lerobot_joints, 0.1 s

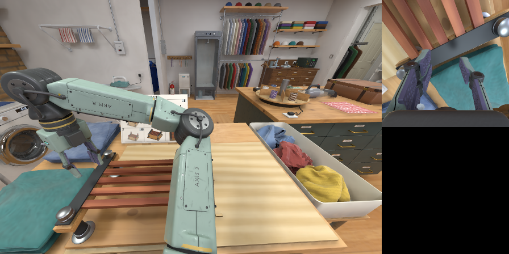R joints 28 110 -65 102 -64 109 35, 609 199 195, -1 0 -100, -74 67 0, 48. Torso joints 618. Base. Camera 241 -28 510, 81 -26 -52, -31 -95 0
{"j1.pos": 28.3, "j2.pos": 109.9, "j3.pos": -65.1, "j4.pos": 101.9, "j5.pos": -63.7, "j6.pos": 108.6, "j7.pos": 34.7, "grip.pos": 40, "t1.pos": 617.7, "forward.pos": 0.0, "left.pos": 0.0, "turn_left.pos": 0.0}

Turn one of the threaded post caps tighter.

{"j1.pos": 28.4, "j2.pos": 109.8, "j3.pos": -66.3, "j4.pos": 98.9, "j5.pos": -65.4, "j6.pos": 108.7, "j7.pos": 6.7, "grip.pos": 40, "t1.pos": 618.0, "forward.pos": 0.0, "left.pos": 0.0, "turn_left.pos": 0.0}
